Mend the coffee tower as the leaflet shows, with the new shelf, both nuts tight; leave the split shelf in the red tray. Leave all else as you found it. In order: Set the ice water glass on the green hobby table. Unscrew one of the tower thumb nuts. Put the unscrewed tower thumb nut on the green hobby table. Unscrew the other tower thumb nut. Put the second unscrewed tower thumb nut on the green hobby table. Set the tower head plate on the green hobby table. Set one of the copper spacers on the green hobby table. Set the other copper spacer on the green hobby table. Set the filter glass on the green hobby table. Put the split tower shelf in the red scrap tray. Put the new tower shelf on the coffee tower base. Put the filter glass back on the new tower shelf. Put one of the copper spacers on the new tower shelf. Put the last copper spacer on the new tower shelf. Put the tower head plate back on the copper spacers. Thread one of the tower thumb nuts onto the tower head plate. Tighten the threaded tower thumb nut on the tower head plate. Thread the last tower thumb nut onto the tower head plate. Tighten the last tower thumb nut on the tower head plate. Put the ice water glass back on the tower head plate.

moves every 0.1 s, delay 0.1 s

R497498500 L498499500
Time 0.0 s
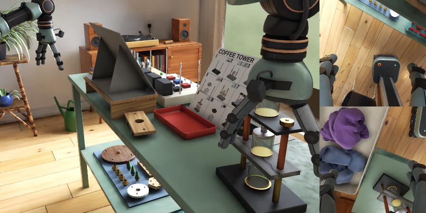C521 R543561363501600500423501563126t500425646i512574647m488574647e466483369 L386580581498600500577501437126t500575645i512426647m488426647e336538522

L494501494
L487505485
L480511477
L476514472
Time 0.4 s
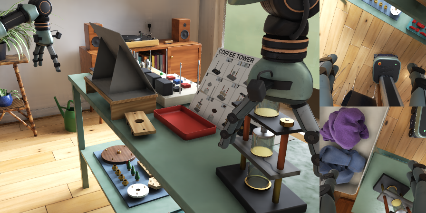C521 R543561363501600500423501563126t500425646i512574647m488574647e466483369 L383582577498600500577502437126t500575645i512426647m488426647e334540519

L472516469
L470517467
L470517468
L471515469
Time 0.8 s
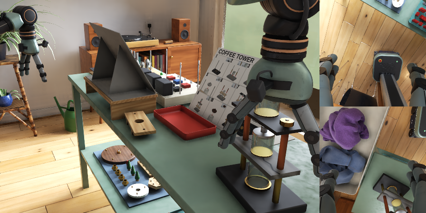C521 R543561363501600500423501563126t500425646i512574647m488574647e466483369 L372589563498600500577502437126t500575645i512426647m488426647e323546507

L474513473
L477511475
L485507484
L493503492
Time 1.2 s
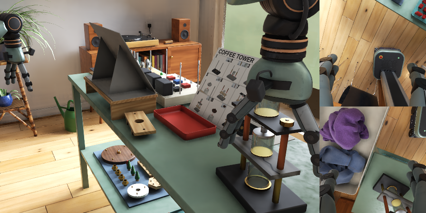C521 R543561363501600500423501563126t500425646i512574647m488574647e466483369 L363594552498600500577502437126t500575645i512426647m488426647e313549494

hold
hold
L499500500
hold
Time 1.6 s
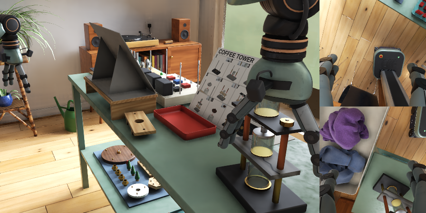C521 R543561363501600500423501563126t500425646i512574647m488574647e466483369 L362595551498600500577502437126t500575645i512426647m488426647e311549492

hold
L497499499
hold
hold
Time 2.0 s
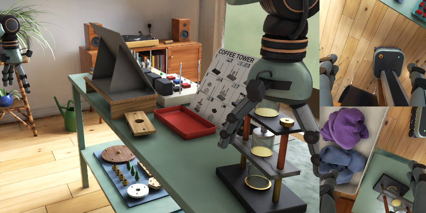C521 R543561363501600500423501563126t500425646i512574647m488574647e466483369 L362595551498600500577501437126t500575645i512426647m488426647e311549492

hold
B504497500
L498500500 B514491500
B528482500
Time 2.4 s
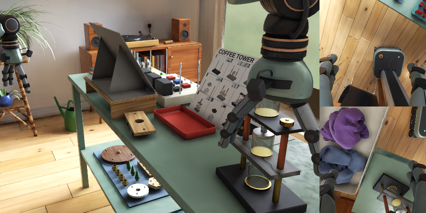C521 R544560363502600500423501563126t500425646i512574647m488574647e467483369 L362595551498600500577501437126t500575645i512426647m488426647e311549492

B539475500
B546469500
B546469501
B540474501
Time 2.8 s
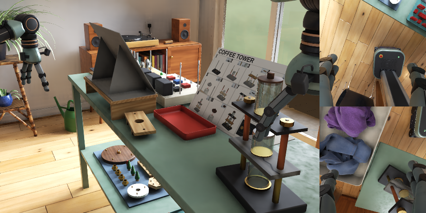C521 R563560369501600500423501563126t500425646i512574647m488574647e484483374 L382595557498600500577501437126t500575645i512426647m488426647e328549498

B531480500
B517489500
hold
hold
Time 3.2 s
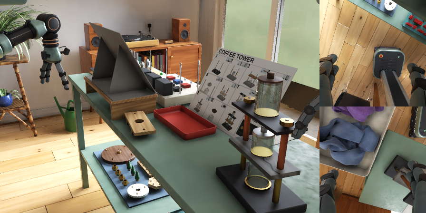C521 R578561374501600499423501563126t500425646i512574647m488574647e499482379 L395595562498600500577502437126t500575645i512426647m488426647e343549502

hold
hold
hold
hold
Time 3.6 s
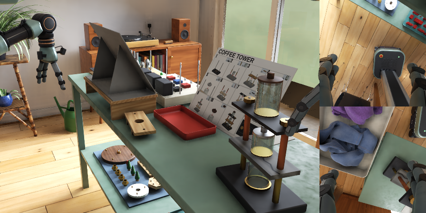C521 R575560373502600500423501563126t500425646i512574647m488574647e499483379 L393595561498600500577501437126t500575645i512426647m488426647e343549502

hold
hold
hold
hold
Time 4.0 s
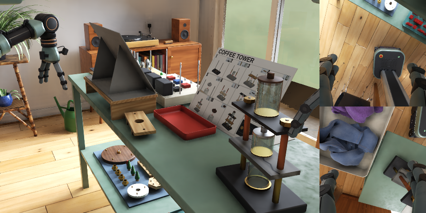C521 R576561374501600500423501563126t500425646i512574647m488574647e499483379 L394595561498600500577502437126t500575645i512426647m488426647e343549502

L499499500
R499494501e500496500 L500494500e502495500
R499486500e500487500 L500486500e501486500
R498478500e500480500 L499479500e501480500
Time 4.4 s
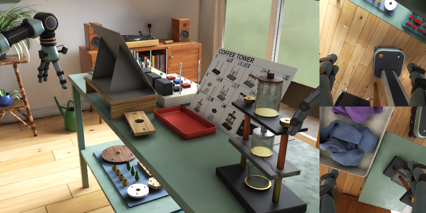C521 R576559374501600500423501563126t500425646i512574647m488574647e499482379 L394593561498600500577502437126t500575645i512426647m488426647e343549502

R496476500e500478500 L498478500e501478500
R496478500e500481500 L497481500e501479500
R497486500e500489500 L498488500e501487499
hold
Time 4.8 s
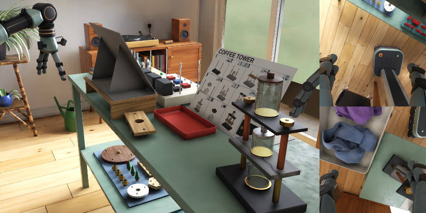C521 R576550374501600500423501563126t500425646i512574647m488574647e499473379 L394585561498600500577501437126t500575645i512426647m488426647e343540502

hold
hold
hold
hold
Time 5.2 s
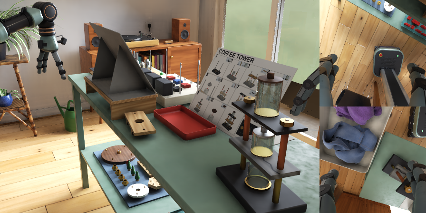C521 R576550374501600500423501563126t500425646i512574647m488574647e499472379 L394584561498600500577502437126t500575645i512426647m488426647e343539502

R497499505500497500500
R497501511500493500500
R497502518500488500500
R496501523500485499500
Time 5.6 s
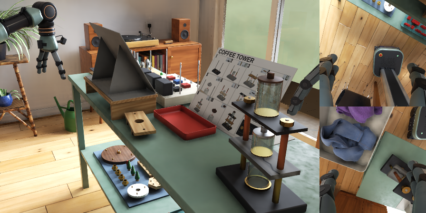C521 R576551377501600500418501558126t500425646i512574647m488574647e499473379 L394584561498600500577501437126t500575645i512426647m488426647e343539502

R495501527500483500500
R495500528500483500500
R496500529501484500500
R496501526501484500500
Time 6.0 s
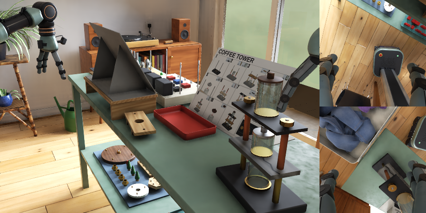C521 R574552388502600500407502536126t500425646i512574647m488574647e499470379 L394584561498600500577502437126t500575645i512426647m488426647e343539502

R496503526501483500500
R496503527500483500500
R496502526500484500500
R496502525500484499500
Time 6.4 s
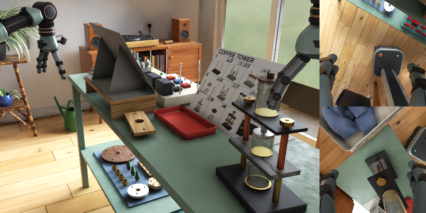C521 R573554399501600500401501513126t500425646i512574647m488574647e499475380 L394584561498600500577502437126t500575645i512426647m488426647e343539502

R497501521500487499500
R498500515501491500500
R498499508501495500500
hold
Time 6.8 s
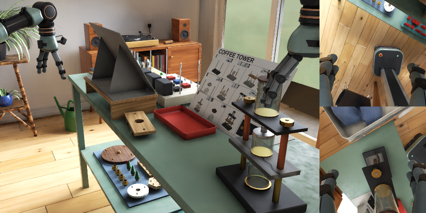C521 R573554407501600501400501496126t500425646i512574647m488574647e499481382 L394584561498600500577501437126t500575645i512426647m488426647e343539502

hold
hold
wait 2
R497497500
R496497500
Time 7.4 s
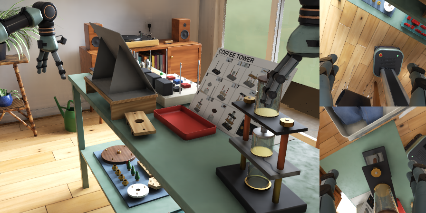C521 R572554407501600501400502495126t500425646i512574647m488574647e499481382 L394584561498600500577501437126t500575645i512426647m488426647e343539502

hold
R498498499
hold
R498498502t500501500i500499500m500499500
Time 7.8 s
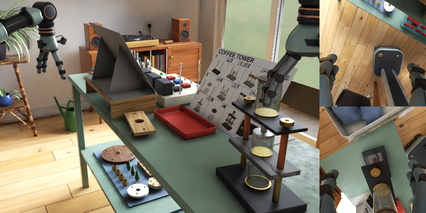C521 R572554407501600501400502495126t500425646i512574647m488574647e499480381 L394584561498600500577501437126t500575645i512426647m488426647e343539502

R495499508500498500500t500505502i500496501m500496501
R492500516500496500500t500503500i500497500m500497500
R489499525499494500500t500510503i500493502m500493502
R487498532500493500500t500498499i500501499m500501499
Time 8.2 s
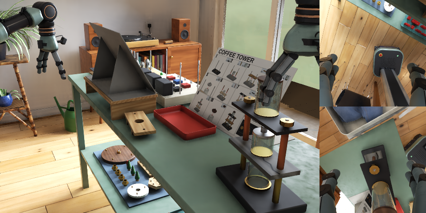C521 R571554410501600501400501493125t500428647i512571647m488571647e498481382 L394584561498600500577502437126t500575645i512426647m488426647e343539502

R488499535500493500500t500502500i500499500m500499500
R490499534500493500500t500513502i500490502m500490502
R491499532500494499500t500502498i500497499m500497499
R492498526500496499500t500506498i500491499m500491499
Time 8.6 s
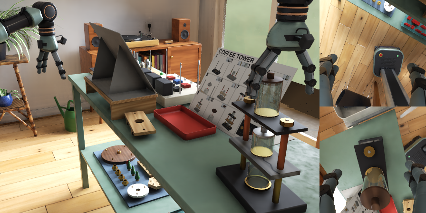C521 R566554424501600501402501483116t500434648i512567648m488567648e498487385 L394584561498600500577502437126t500575645i512426647m488426647e343539502

R493499519500498500500t500504497i500493498m500493498
R494499514t500507499i500491499m500491499
R497499507500499500500t500507500i500497500m500497500
Rt500506500i500496500m500496500
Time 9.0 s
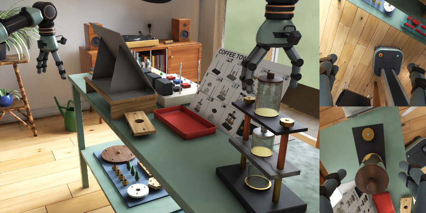C521 R564554433501600501402502479097t500442645i512556647m488556647e498493389 L394584561498600500577502437126t500575645i512426647m488426647e343539502

R498499499t500503501i500494500m500494500
Rt500495500i500500499m500500499
Rt500501500i500498500m500498500
Rt500507500i500493500m500493500
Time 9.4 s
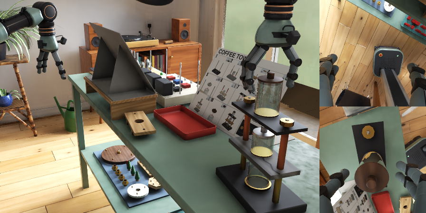C521 R564554433502600501402502478089t500445646i512551647m488551647e498493390 L394584561498600500577502437126t500575645i512426647m488426647e343539502

R499500500t500501499i500499500m500499500
R499503501t500504500i500495500m500495500
R498504501t500503500i500495500m500495500
Rt500504500i500495500m500495500
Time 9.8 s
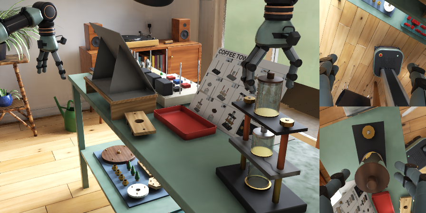C521 R564555434502600501402502478084t500448646i512549647m488549647e498494390 L394584561498600500577501437126t500575645i512426647m488426647e343539502

Rt500503500i500495500m500495500
Rt500503500i500495500m500495500
Rt500503500i500495500m500495500
Rt500504500i500495500m500495500
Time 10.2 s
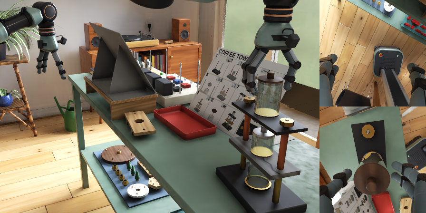C521 R564556434502600501402502478073t500452646i512542647m488542647e498494390 L394584561498600500577501437126t500575645i512426647m488426647e343539502

Rt500504500i500495500m500495500
Rt500504500i500495500m500495500
Rt500505500i500495500m500495500
Rt500505500i500495500m500495500
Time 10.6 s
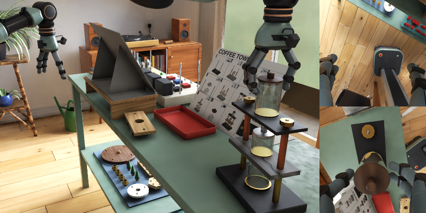C521 R564556434502600501402502478063t500457646i512537647m488537647e498494390 L394584561498600500577502437126t500575645i512426647m488426647e343539502

Rt500505500i500495500m500495500
Rt500505500i500495500m500495500
Rt500505500i500495500m500495500
Rt500500499i500495500m500501500
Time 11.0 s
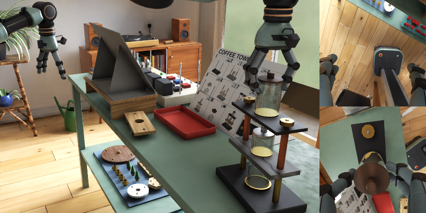C521 R564556434502600501402502478052t500462646i512531647m488532647e498494390 L394584561498600500577501437126t500575645i512426647m488426647e343539502

Rt500506499i500496499m500496499
Rt500514497i500491498m500490498
Rt500521495i500486496m500484496
Rt500521495i500486496
Rt500521495i500485496m500483496
R498498500501500500500
hold
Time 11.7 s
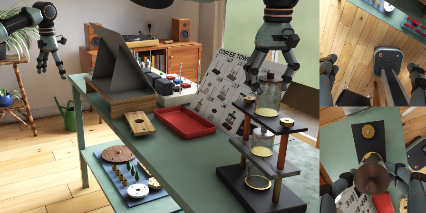C521 R564556434501600501402502478049t500464645i512529646m488531646e498494390 L394584561498600500577501437126t500575645i512426647m488426647e343539502

hold
R498496500
R498494500
R497491500
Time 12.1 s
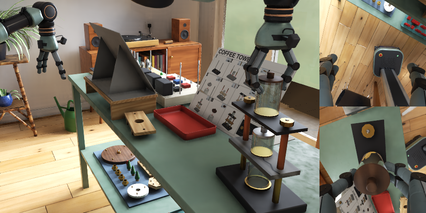C521 R564556434501600502402502478049t500464645i512529646m488531646e498494390 L394584561498600500577502437126t500575645i512426647m488426647e343539502

R497489500
R497488500
R498487500
R499487500
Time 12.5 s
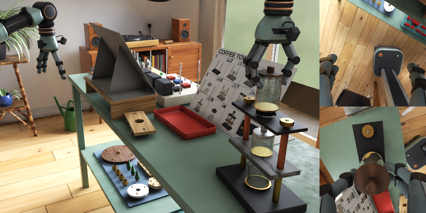C521 R564552434501600502402502478049t500464645i512529646m488531646e498492389 L394584561498600500577502437126t500575645i512426647m488426647e343539502

R499488500
R499490499
R498492499
hold
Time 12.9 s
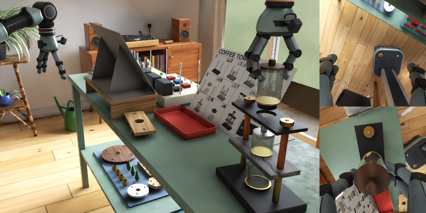C521 R564548434501600502402502478049t500464645i512529646m488531646e499489388 L394584561498600500577502437126t500575645i512426647m488426647e343539502

hold
R498498500
hold
R498498502
R496496509500502500500
R493495518500503500500
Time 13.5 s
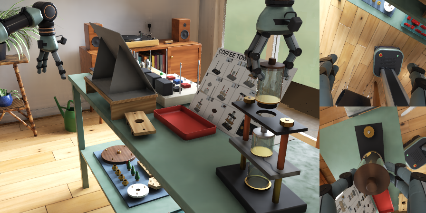C521 R564548434501600502402502478049t500464645i512529646m488531646e499489388 L394584561498600500577502437126t500575645i512426647m488426647e343539502

R489493529500504500500
R486493537500505500500
R485495542500507500500
R485499543500508500500
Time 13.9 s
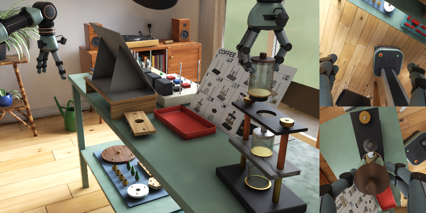C521 R560546445501600502401501484049t500464645i512529646m488531646e499496395 L394584561498600500577502437126t500575645i512426647m488426647e343539502

R486502542500508500500
R488505539500507500500
R488513536500507500500
R488521532500507499500
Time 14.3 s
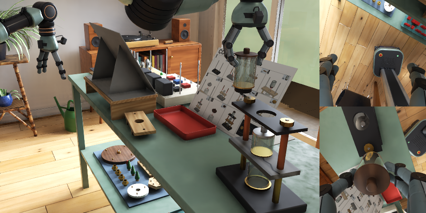C521 R555547463501600501400501495049t500464645i512529646m488531646e497507411 L394584561498600500577502437126t500575645i512426647m488426647e343539502

R488525530500508499500
R487526530500508500500
R488529526500508500500
R489534521500508500500
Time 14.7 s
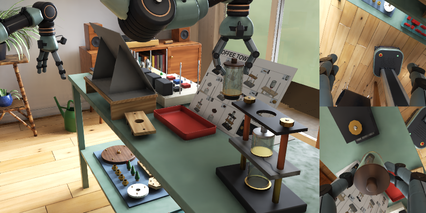C521 R551558476501600501400501506049t500464645i512529646m488531646e492515424 L394584561498600500577502437126t500575645i512426647m488426647e343539502

R492538518500509499500
R494538515500509499500
R494540515500508500500
R495538513500507500500
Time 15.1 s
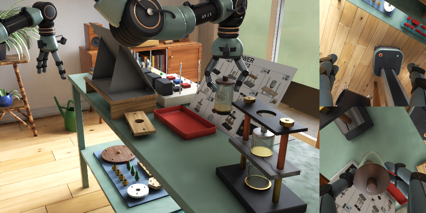C521 R548574485501600500402501519049t500464645i512529646m488531646e487519433 L394584561498600500577501437126t500575645i512426647m488426647e343539502

R496540508500506499500
R497541501501506499500
R498539498501505499500
R499538498500504499500
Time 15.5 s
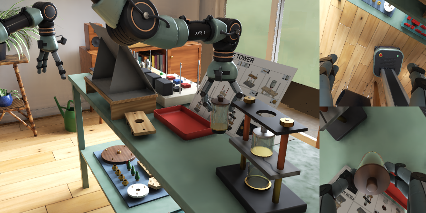C521 R546592488501600500404501528049t500464645i512529646m488531646e484520440 L394584561498600500577501437126t500575645i512426647m488426647e343539502

R499531499500503499500
R499522499500502500500
R499511499
R499501499500501499500
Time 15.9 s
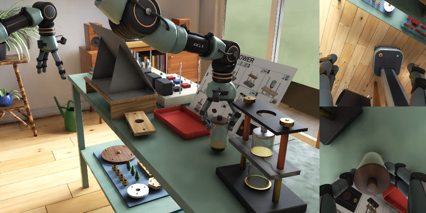C521 R546606488501600500405501533049t500464645i512529646m488531646e486517446 L394584561498600500577502437126t500575645i512426647m488426647e343539502

hold
hold
R499498499
hold
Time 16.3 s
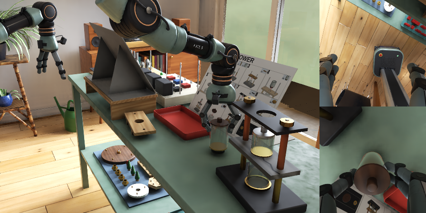C521 R547607488502600500406502533049t500464645i512529646m488531646e485517446 L394584561498600500577501437126t500575645i512426647m488426647e343539502

L499500500
R499499500
R499501500
R498503500
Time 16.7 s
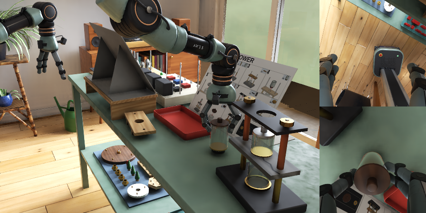C521 R547607488502600500406502533049t500464645i512529646m488531646e486517447 L394584561498600500577501437126t500575645i512426647m488426647e343539502

R498503499
R499502499
hold
hold
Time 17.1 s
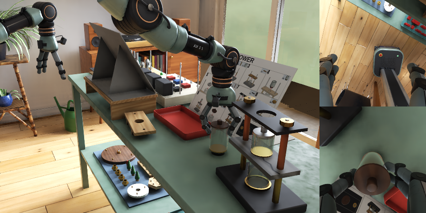C521 R547609488502600500406502533048t500464645i512529646m488531646e487515449 L394584561498600500577501437126t500575645i512426647m488426647e343539502

hold
R499499500t500515497i500488497m500487497
R498498500t500505499i500496499m500496499
Rt500499500i500501500m500501500
Rt500498500i500502500m500502500
